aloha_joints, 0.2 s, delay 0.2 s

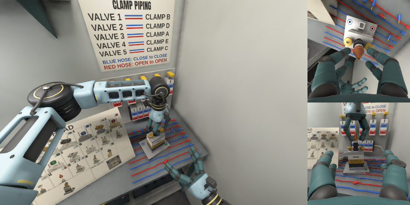R joints -38 37 -22 134 7 9 94, 357 -65 1011, 77 64 7, 64 -77 0, 112, tips 19 -66 131, 19 66 131, -19 66 131, -19 -66 131. L joints 98 24 -95 92 -81 86 35, 468 42 1051, -2 -3 -100, 84 -55 0, 35, tips 19 26 131, 19 -26 131, -19 -25 131, -19 25 131. Torso joints 759. Base. Camera 138 13 1472, 77 12 -62, 16 -99 0
[1.708, 0.414, -1.661, 1.612, -1.421, 1.508, 0.607, 0.31, 0.019, 0.026, 0.131, 0.019, -0.026, 0.131, -0.019, -0.025, 0.131, -0.019, 0.025, 0.131, -0.669, 0.638, -0.379, 2.343, 0.129, 0.166, 1.649, 1.00, 0.019, -0.066, 0.131, 0.019, 0.066, 0.131, -0.019, 0.066, 0.131, -0.019, -0.066, 0.131, 0.759, 0.000, 0.000, 0.000]

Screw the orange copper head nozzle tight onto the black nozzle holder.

[1.737, 0.362, -1.717, 1.520, -1.404, 1.484, 1.598, 0.31, 0.019, 0.026, 0.131, 0.019, -0.025, 0.131, -0.019, -0.025, 0.131, -0.019, 0.025, 0.131, -0.666, 0.637, -0.383, 2.334, 0.128, 0.173, 1.649, 1.00, 0.019, -0.066, 0.131, 0.019, 0.066, 0.131, -0.019, 0.066, 0.131, -0.019, -0.066, 0.131, 0.762, 0.000, 0.000, 0.000]
